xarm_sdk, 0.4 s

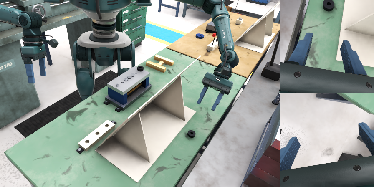R 424 -223 146, 35 0 -94, 94 -1 35, 104. L 512 452 74, 55 -46 -70, -64 -77 -1, 51. Base. Camera 1139 121 644, -77 7 -63, 5 100 5
right.set_servo_cartesian([423.5, -223.0, 146.1, 159.6, -0.1, 89.2])
right.set_gripper_position(804)
left.set_servo_cartesian([511.5, 452.1, 74.4, -179.5, -45.5, -40.4])
left.set_gripper_position(390)
base.move(0.0, 0.0, 0.0)

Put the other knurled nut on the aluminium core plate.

right.set_servo_cartesian([423.7, -222.9, 146.2, 159.6, -0.1, 89.2])
left.set_servo_cartesian([556.4, 427.6, 63.8, -179.0, -46.1, -40.5])
base.move(0.1, 0.0, 0.0)
